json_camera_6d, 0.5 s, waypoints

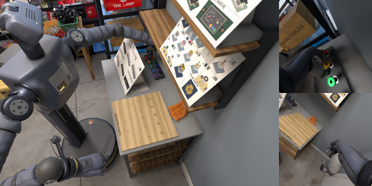R -171 295 690, 0 58 81, 93 -31 22, 11, tips 17 28 107, 17 66 108, 6 43 74, -10 40 66, -21 39 60. L 116 -316 1475, 7 68 73, 43 64 -63, 30, tips 15 -24 125, 23 -70 125, 6 -69 125, -10 -40 66, -22 -39 60. Base. Camera 1082, -1 -58 -81
{"right": {"position": [-0.171, 0.295, 0.690], "rotation": [-0.378, -0.753, 0.539, 0.926, -0.310, 0.215], "gripper": 0.011, "thumb": [0.017, 0.028, 0.107], "index": [0.017, 0.066, 0.108], "middle": [0.006, 0.043, 0.074], "ring": [-0.010, 0.040, 0.066], "little": [-0.021, 0.039, 0.060]}, "left": {"position": [0.116, -0.316, 1.475], "rotation": [0.900, -0.359, 0.248, 0.431, 0.642, -0.634], "gripper": 0.030, "thumb": [0.015, -0.024, 0.125], "index": [0.023, -0.070, 0.125], "middle": [0.006, -0.069, 0.125], "ring": [-0.010, -0.040, 0.066], "little": [-0.022, -0.039, 0.060]}, "base": [0.000, 0.000, 0.000]}

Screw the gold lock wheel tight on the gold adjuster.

{"right": {"position": [-0.172, 0.294, 0.690], "rotation": [-0.378, -0.753, 0.539, 0.926, -0.310, 0.215], "gripper": 0.012, "thumb": [0.017, 0.028, 0.107], "index": [0.017, 0.066, 0.108], "middle": [0.006, 0.043, 0.073], "ring": [-0.010, 0.040, 0.066], "little": [-0.021, 0.039, 0.059]}, "left": {"position": [0.116, -0.317, 1.475], "rotation": [0.915, -0.332, 0.228, 0.397, 0.654, -0.644], "gripper": 0.021, "thumb": [0.015, -0.029, 0.125], "index": [0.023, -0.066, 0.125], "middle": [0.006, -0.065, 0.125], "ring": [-0.010, -0.040, 0.066], "little": [-0.022, -0.039, 0.060]}, "base": [0.000, 0.000, 0.000]}
